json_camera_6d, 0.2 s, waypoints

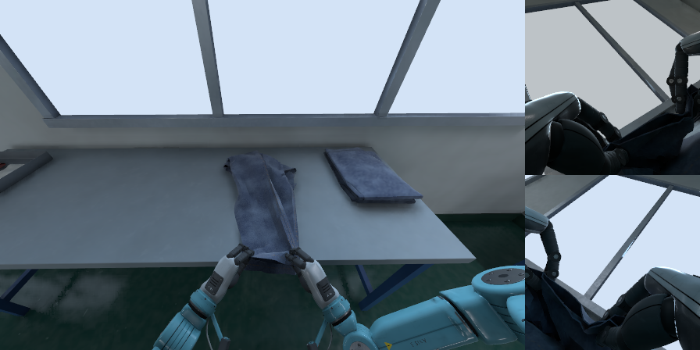R 81 237 502, -46 -12 88, -19 -95 -24, 0, tips 14 40 125, 21 51 126, 5 51 126. L -42 234 506, 50 -7 86, -22 95 21, 0, tips 18 -45 122, 23 -58 125, 4 -52 123. Base. Head 0 40. Camera 556, 0 -77 -64
{"right": {"position": [0.081, 0.237, 0.502], "rotation": [-0.866, 0.278, -0.415, -0.193, -0.953, -0.236], "gripper": 0.000, "thumb": [0.014, 0.040, 0.125], "index": [0.021, 0.051, 0.126], "middle": [0.005, 0.051, 0.126]}, "left": {"position": [-0.042, 0.234, 0.506], "rotation": [0.833, 0.298, -0.465, -0.225, 0.952, 0.207], "gripper": 0.000, "thumb": [0.018, -0.045, 0.122], "index": [0.023, -0.058, 0.125], "middle": [0.004, -0.052, 0.123]}, "base": [0.000, 0.000, 0.000], "head": [0.000, 0.699]}

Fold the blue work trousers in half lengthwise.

{"right": {"position": [0.080, 0.252, 0.510], "rotation": [-0.887, 0.264, -0.379, -0.174, -0.951, -0.255], "gripper": 0.000, "thumb": [0.019, 0.072, 0.110], "index": [0.019, 0.031, 0.116], "middle": [0.005, 0.040, 0.120]}, "left": {"position": [-0.044, 0.245, 0.515], "rotation": [0.838, 0.296, -0.459, -0.213, 0.951, 0.224], "gripper": 0.000, "thumb": [0.018, -0.064, 0.112], "index": [0.020, -0.040, 0.117], "middle": [0.005, -0.048, 0.121]}, "base": [0.000, 0.000, 0.000], "head": [0.000, 0.699]}
